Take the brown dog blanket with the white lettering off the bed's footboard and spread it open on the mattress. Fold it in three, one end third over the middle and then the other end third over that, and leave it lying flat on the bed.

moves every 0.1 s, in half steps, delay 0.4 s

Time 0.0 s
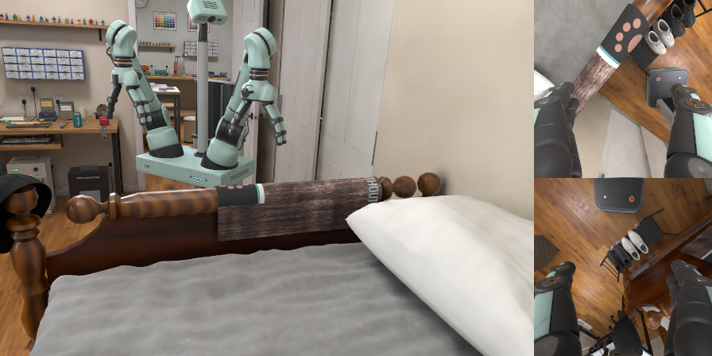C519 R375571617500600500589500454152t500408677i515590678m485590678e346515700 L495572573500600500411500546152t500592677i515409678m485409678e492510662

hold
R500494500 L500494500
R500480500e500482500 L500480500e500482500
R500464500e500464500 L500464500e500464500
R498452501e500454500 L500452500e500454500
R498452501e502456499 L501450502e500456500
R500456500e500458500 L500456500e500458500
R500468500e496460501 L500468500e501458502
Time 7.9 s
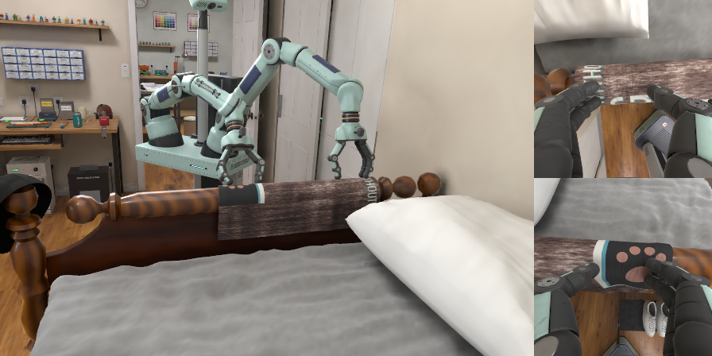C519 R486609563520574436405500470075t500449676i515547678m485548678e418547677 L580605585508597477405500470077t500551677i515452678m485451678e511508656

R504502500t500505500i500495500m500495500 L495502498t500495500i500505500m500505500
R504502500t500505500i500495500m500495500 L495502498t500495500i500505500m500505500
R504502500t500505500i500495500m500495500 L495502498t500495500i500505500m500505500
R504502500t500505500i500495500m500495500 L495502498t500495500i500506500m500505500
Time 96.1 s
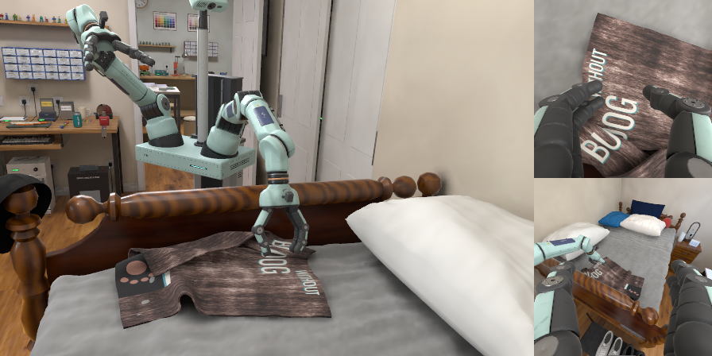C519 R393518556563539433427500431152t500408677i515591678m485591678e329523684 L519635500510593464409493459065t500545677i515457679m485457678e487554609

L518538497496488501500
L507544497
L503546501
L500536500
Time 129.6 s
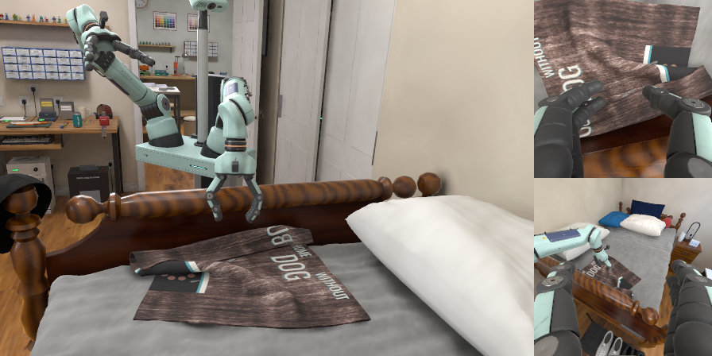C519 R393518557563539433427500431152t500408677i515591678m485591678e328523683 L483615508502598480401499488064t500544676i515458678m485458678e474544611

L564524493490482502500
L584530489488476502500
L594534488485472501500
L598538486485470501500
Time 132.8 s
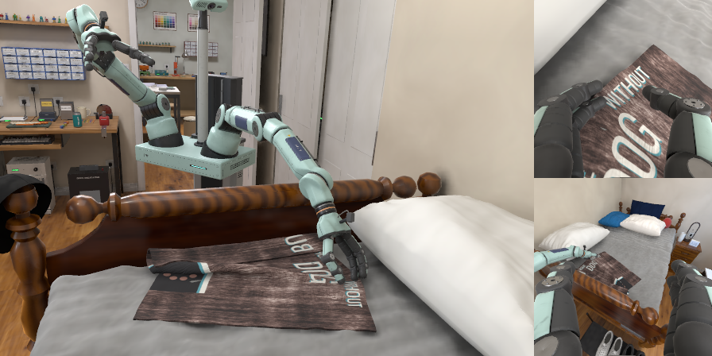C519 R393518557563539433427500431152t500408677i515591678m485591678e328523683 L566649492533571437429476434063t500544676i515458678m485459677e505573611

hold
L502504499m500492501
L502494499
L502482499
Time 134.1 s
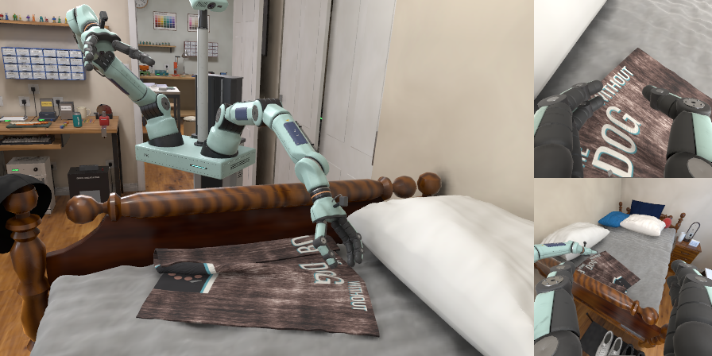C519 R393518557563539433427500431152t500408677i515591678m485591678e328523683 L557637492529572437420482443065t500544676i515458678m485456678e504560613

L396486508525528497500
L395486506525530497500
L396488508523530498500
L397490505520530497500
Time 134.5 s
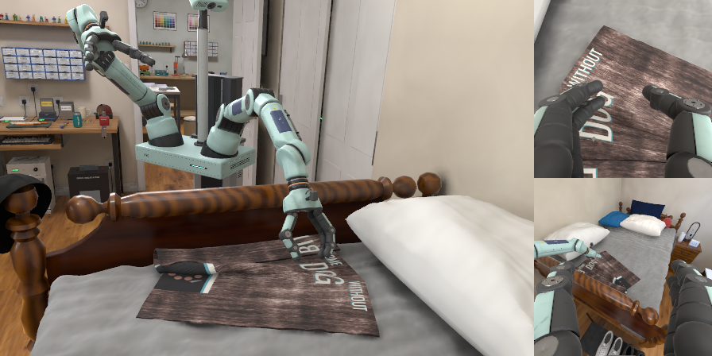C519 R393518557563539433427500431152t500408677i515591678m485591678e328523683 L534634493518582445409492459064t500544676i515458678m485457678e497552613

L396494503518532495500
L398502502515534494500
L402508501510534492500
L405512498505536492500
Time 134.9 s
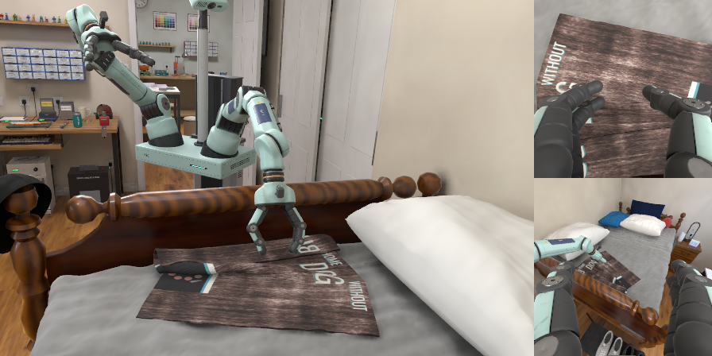C519 R393518557563539433427500431152t500408677i515591678m485591678e328523683 L512631495509590456402500479064t500544676i515458678m485457678e489550611

L407516497502536493500
L409516496502536493500
L409516496502536493500
L408516499502536493500
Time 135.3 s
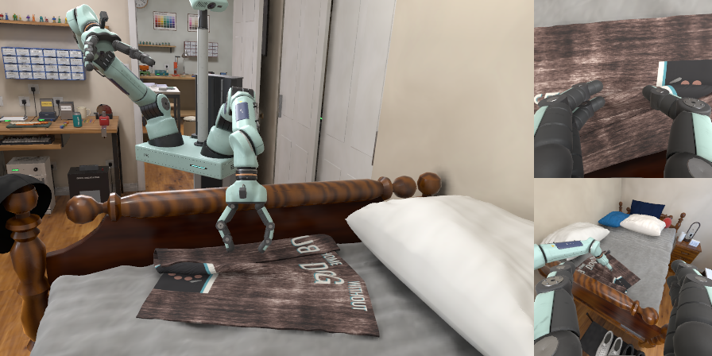C519 R393518556563539433427500431152t500408677i515591678m485591678e328523683 L490632495505593463400507504064t500544676i515458678m485457678e480552608

L409516498502536493500
L413514497502534493500
L421514496502530493500
L440524499500522496500
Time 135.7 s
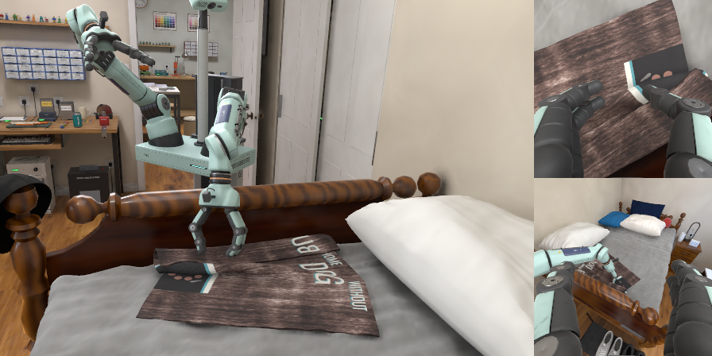C519 R393518557563539433427500431152t500408677i515591678m485591678e328523683 L470635495500593464406512531064t500544676i515458678m485457678e472553607

L461532498500516496500
L482538498
L493542498
L500536500501500502500
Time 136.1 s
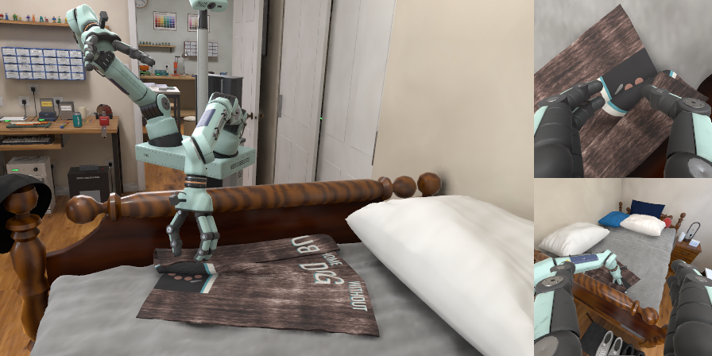C519 R393518557563539433427500431152t500408677i515591678m485591678e328523683 L453639494496594465416516552064t500544676i515458678m485457678e464557605

L500528500
L497514493496500501500
L492506486492502501500
L489502470485502501500t500501501
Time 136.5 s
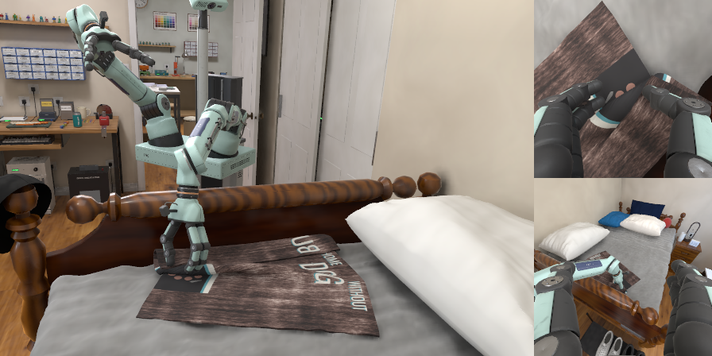C519 R393518557563539433427500431152t500408677i515591678m485591678e328523683 L449647494496594466419517557064t500544676i515458678m485457678e461563604

L484502457479500502500
L480502448474500504500
L479500446472500504500
L486502446469500503500
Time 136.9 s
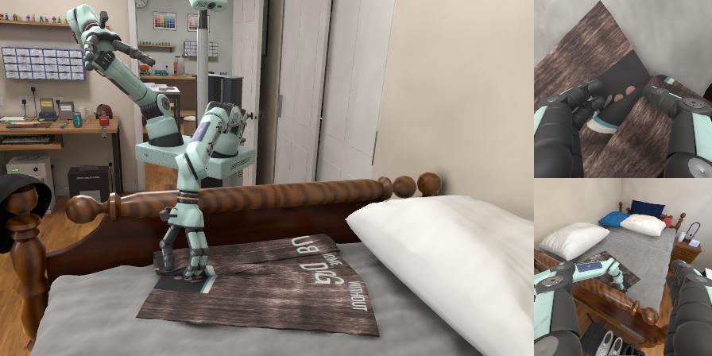C519 R393518557563539433427500431152t500408677i515591678m485591678e328523683 L448649492495593463420518557064t500544676i515458678m485457678e462565604

L488500447469500503500
L490498450469500503500
L492496456474500504500
L495498470480500503500
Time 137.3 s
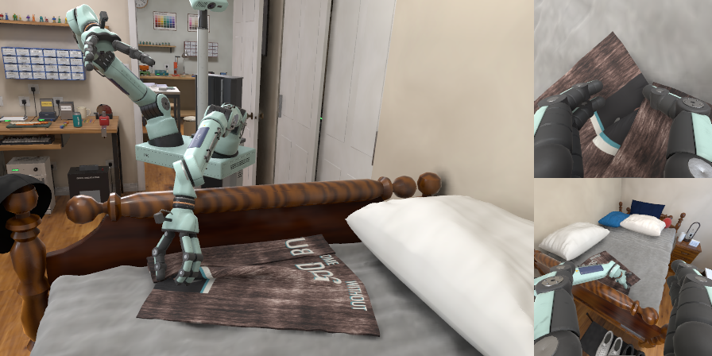C519 R393518557563539433427500431152t500408677i515591678m485591678e328523683 L444649481492585447419526553065t500545677i515458678m485457678e461568603

L497500482485500501500
L498498490
L499498496
hold
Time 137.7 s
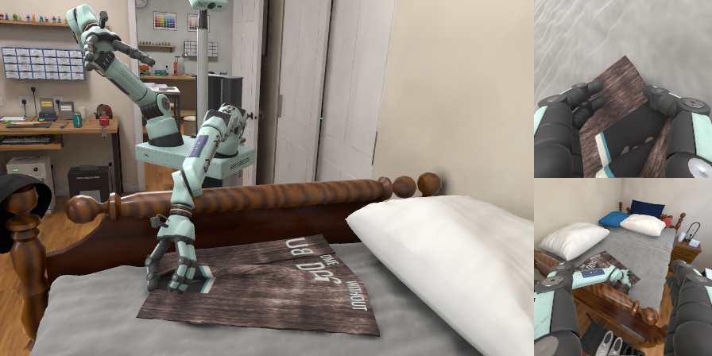C519 R393518557563539433427500431152t500408677i515591678m485591678e328523683 L442649471491573432419534548065t500545677i515458678m485457678e460573603

hold
L501490502
L500478506
L496458512503500501500
L493446522505498502500
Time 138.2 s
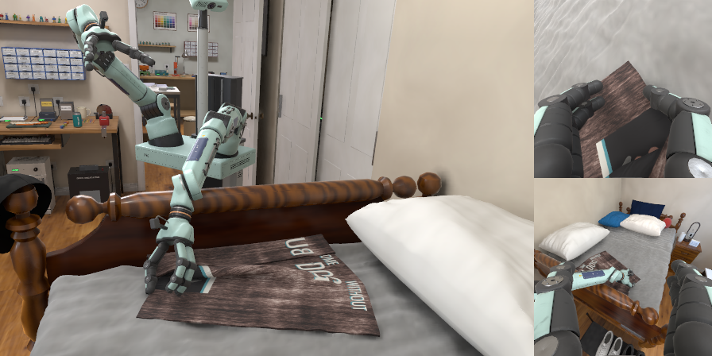C519 R393518557563539433427500431152t500408677i515591678m485591678e328523683 L442649469490570429419536546065t500545677i515458678m485457678e460574602

L490444536516496502500
L487454550527494503500
L485462555533492502500
L486468554534490504500
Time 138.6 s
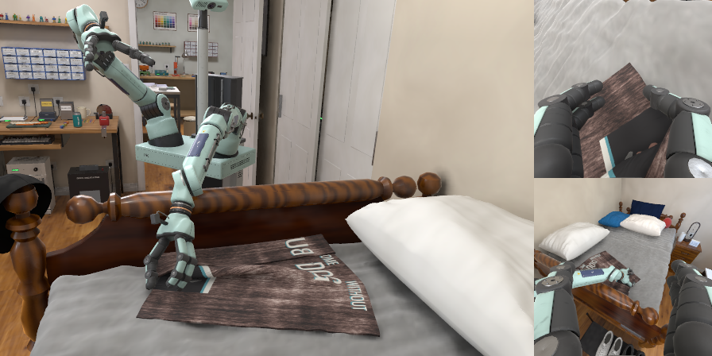C519 R393518557563539433427500431152t500408677i515591678m485591678e328523683 L442645470490570429419535546065t500545677i515458678m485457678e461568603

L488472547531492503500
L490478540527494503500
L492486529520496501500
L494492517511496502500
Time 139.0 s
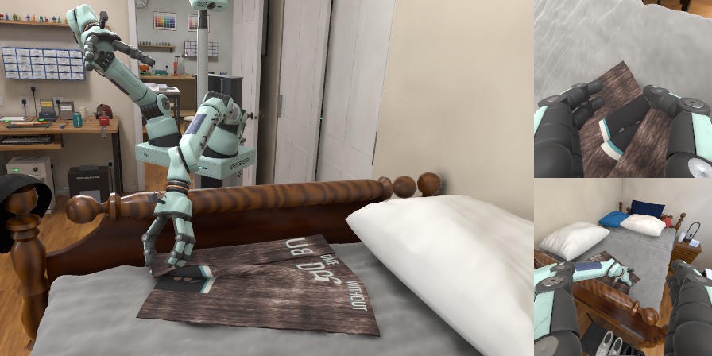C519 R393518557563539433427500431152t500408677i515591678m485591678e328523683 L440635480492580440416526547065t500545677i515458678m485457678e459556606

L497496510506498500500
hold
hold
hold
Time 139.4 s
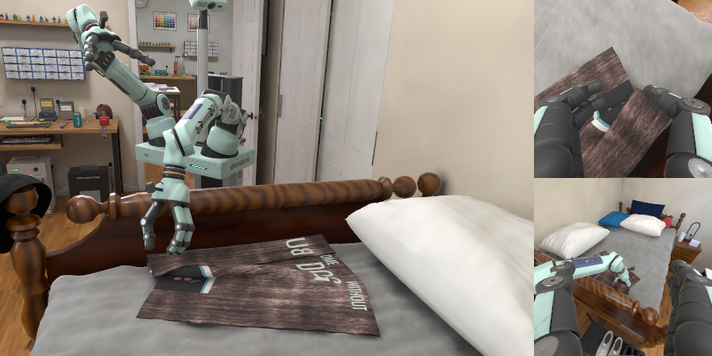C519 R393518557563539433427500431152t500408677i515591678m485591678e328523683 L438630488492589455413516547065t500545677i515458678m485457678e457555606

L507506502502502499500
L519514506503504497500
L536526510504508494500
L548534514508510493500
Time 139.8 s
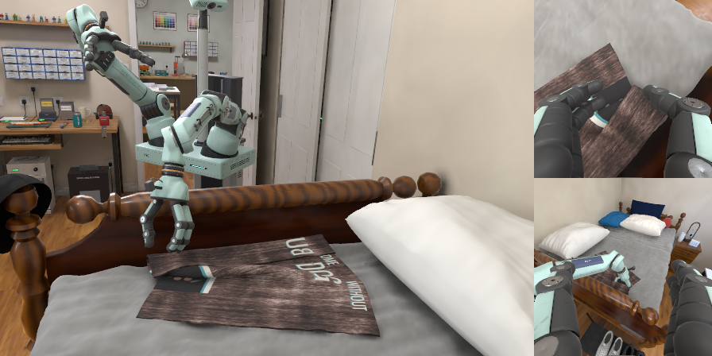C519 R393518557563539433427500431152t500408677i515591678m485591678e328523683 L437629490493590458413515547065t500545677i515458678m485457678e456556606

L551540515508510493500
L544544513508508493500
L529544508505506496500
L515542505503504497500e513524495
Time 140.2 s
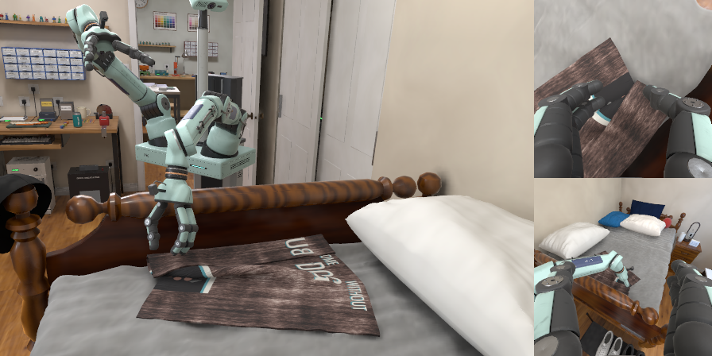C519 R393518557563539433427500431152t500408677i515591678m485591678e328523683 L441632491493591460415516550065t500545677i515458678m485457678e458557606

L505542502
L503540501502500499500
L498534501
L497526499
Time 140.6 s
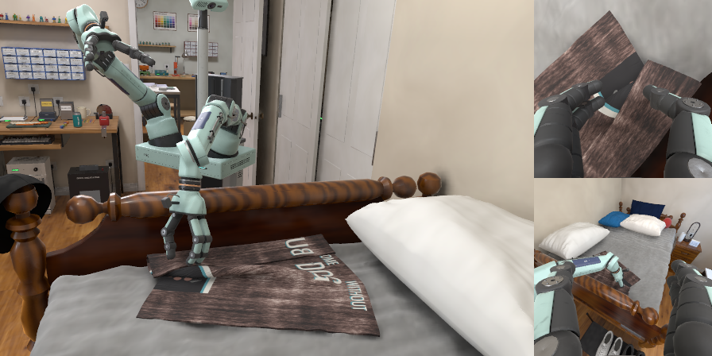C519 R393518557563539433427500431152t500408677i515591678m485591678e328523683 L450641493495594465419517556065t500545677i515458678m485457678e462560605

L497516493496500500500
L494514483492500501500t500501500
L488512468485500501500t500501500
L485512454478500500500
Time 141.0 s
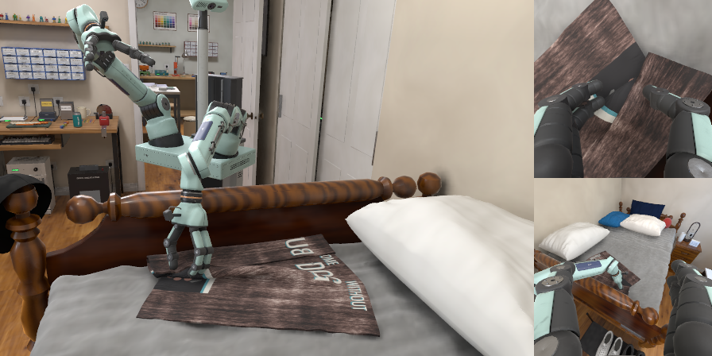C519 R393518557563539433427500431152t500408677i515591678m485591678e328523683 L451650494496594466419517557064t500544677i515458678m485457678e463566604

L479510446474500499500
L480510441470500501500t500501501
L484512440468498501500t500502501
L491512442467498502500
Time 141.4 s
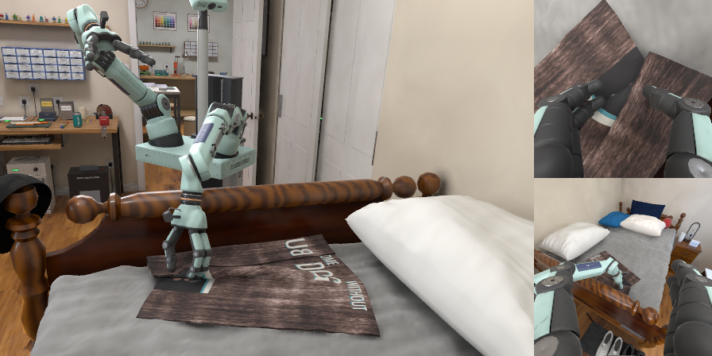C519 R394518557563539433427500431152t500408677i515591678m485591678e328523683 L450650491494592462419518556064t500544676i515458678m485457678e463567603

L493514447469498503500
L494514451471498503500t500503501
L496514461477498500500
L496514474485498499500
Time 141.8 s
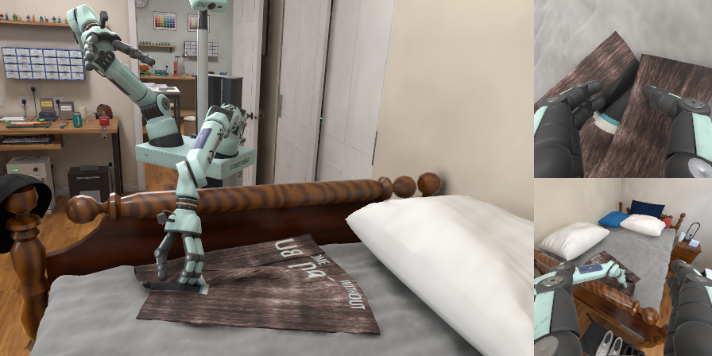C519 R393518557563539433427500431152t500408677i515591678m485591678e328523683 L446649480492584446419527553064t500543676i515458678m485457678e462570603

L499514485t500504502
hold
hold
hold
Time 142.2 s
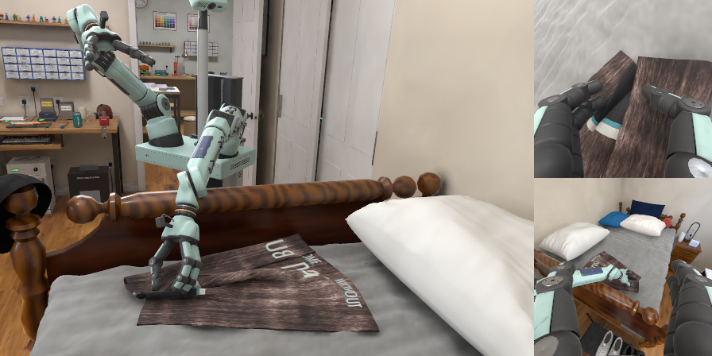C519 R393518557563539433427500431152t500408677i515591678m485591678e328523683 L445649471490572431418533547064t500543676i515458678m485457678e463573602

L500516500501498497500t500504501
L502514506505498496500
L503514520511498496500t500505501
L507512534519498495500
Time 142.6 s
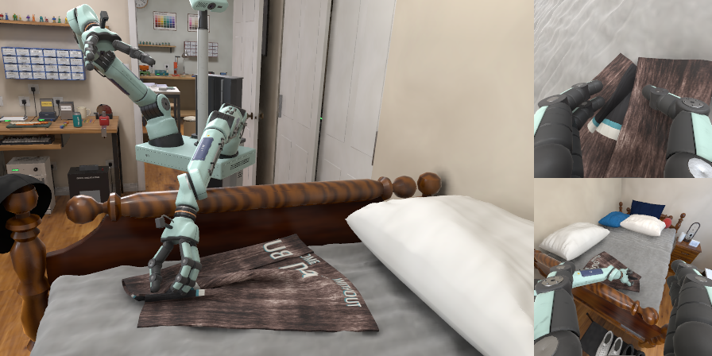C519 R393518557563539433427500431152t500408677i515591678m485591678e328523683 L445649469489570430418534547064t500544677i515458678m485457678e463574602

L507510547525500493500t500507501
R500500500 L507510551529500493500
L507510551528502494500t500508500
L507510547526502494500
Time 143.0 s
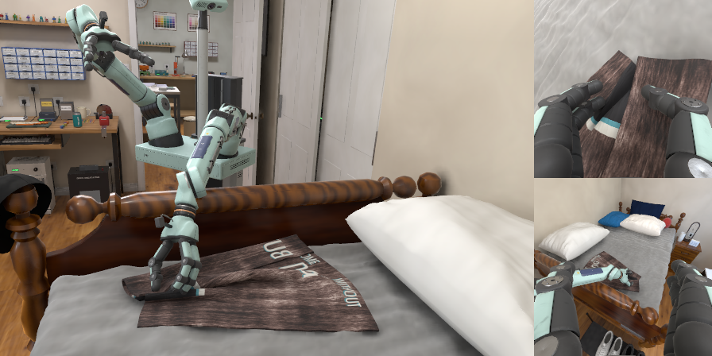C519 R393518557563539433427500431152t500408677i515591678m485591678e328523683 L445649472490574433418532547062t500542677i515458678m485457678e463572602

L505510536519500495500
R502500499 L503510525513500495500t500507500
L499510515507502497500
hold
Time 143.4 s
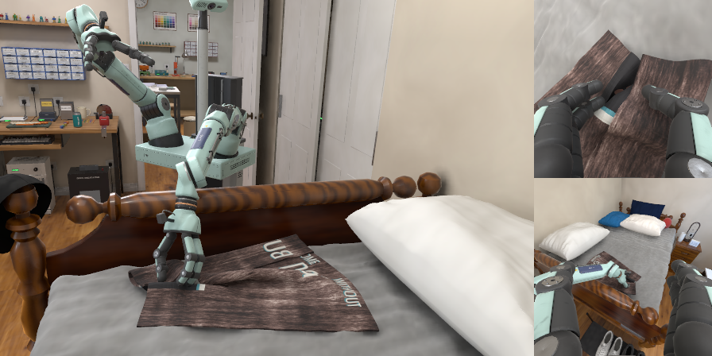C519 R393518557563539433427500431152t500408677i515591678m485591678e328523683 L447649481492585447419525552064t500544677i515458678m485457678e462568603

Lt500505501
L500508504
hold
L500510511506500498500
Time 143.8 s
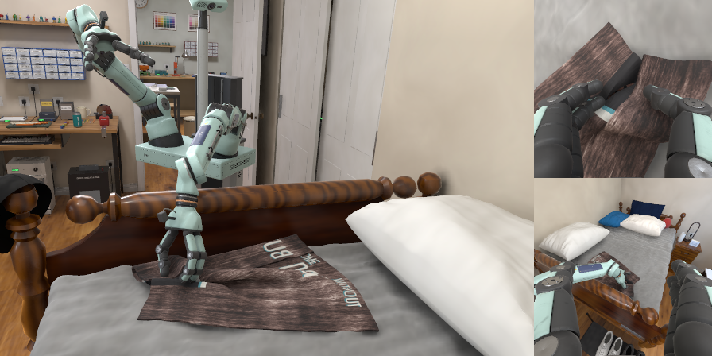C519 R393518557563539433427500431152t500408677i515591678m485591678e328523683 L447649485493588453419523554066t500545676i515458678m485457678e462567603

L501510519509502496500t500504501
L499510532513502495500
L498510539518502495500
L499510537516502496500
L499508526512502498500t500505500
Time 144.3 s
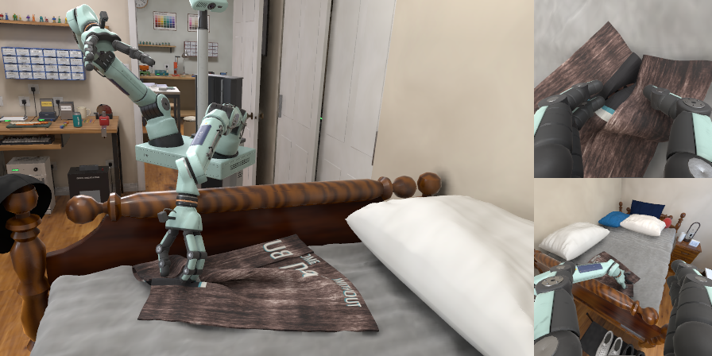C519 R393518557563539433427500431152t500408677i515591678m485591678e328523683 L447649486493589455419522554066t500545677i515458678m485457678e462567603

L499500515507502497500
L500490506
L499470498501500497500
L496450495500496500500
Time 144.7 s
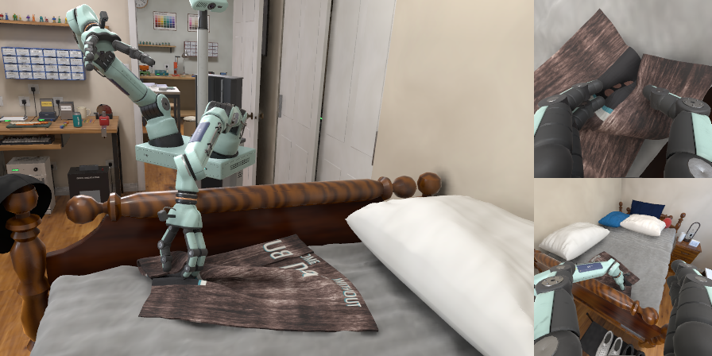C519 R393518557563539433427500431152t500408677i515591678m485591678e328523683 L447650492494593463420518557065t500544677i515458678m485457678e461565604

L484444498500488504500t500498500i500502500m500502500
L472452500499478509500t500492499i500505499m500505499
L464462501500472511500t500487498i500508499m500508499
L462470502498472511500t500498500i500498500m500499500
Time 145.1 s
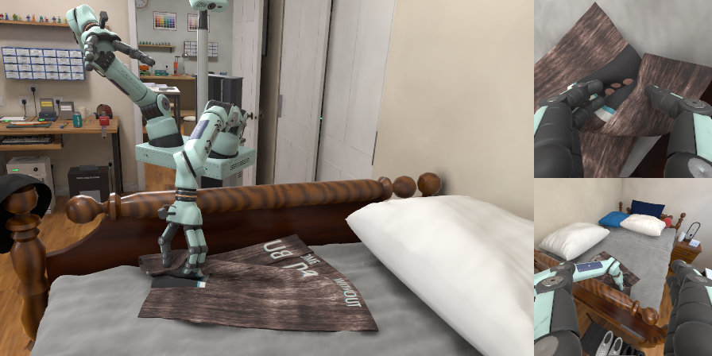C519 R393518557563539433427500431152t500408677i515591678m485591678e328523683 L447647494495594466420517558069t500548677i515458678m485457678e461564604

L466476500497476510500
L475480501498480507500
L481486501500486506500m500497500
L489492500500492504500
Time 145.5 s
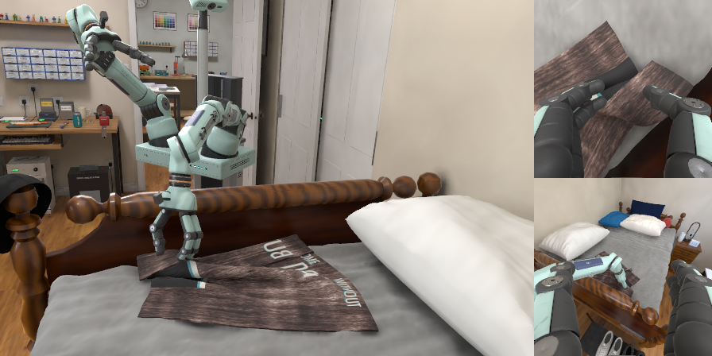C519 R393518557563539433427500431152t500408677i515591678m485591678e328523683 L442637493495594465412512546058t500542676i515462677m485461678e457560605

hold
L498500501500498500500
hold
hold
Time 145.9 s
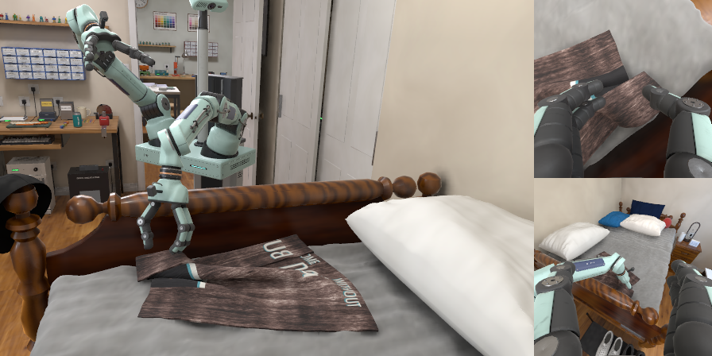C519 R393518557563539433427500431152t500408677i515591678m485591678e328523683 L436632494495593463405507532064t500544677i515458678m485458678e454557606

L493506498498502501500
L483516496496504500500
L467534491494504500500
L455548487492506501500
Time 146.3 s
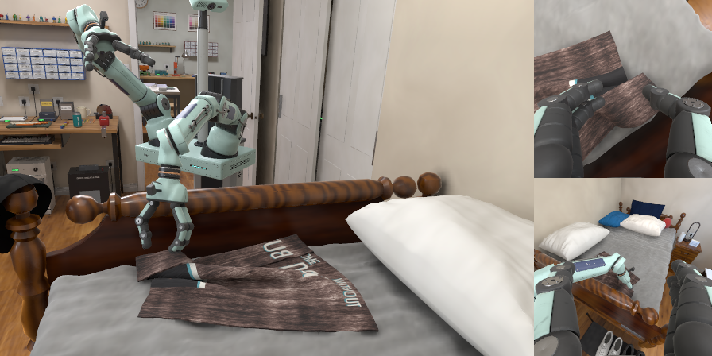C519 R393518557563539433427500431152t500408677i515591678m485591678e328523683 L435632493495593463405506529065t500544677i515457678m485457678e454557606

L456554487490506502500
L463550488490504502500
L478544493494502500500
L490540497
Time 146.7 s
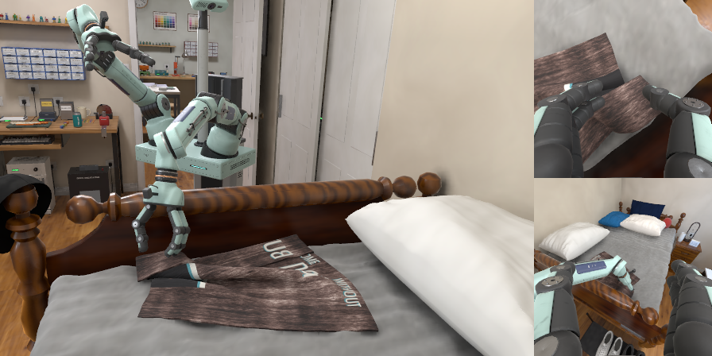C519 R393518557563539433427500431152t500408677i515591678m485591678e328523683 L432636492494592461405507531065t500544677i515457678m485457678e452558606

L497534499
L500526500
L500514500
hold
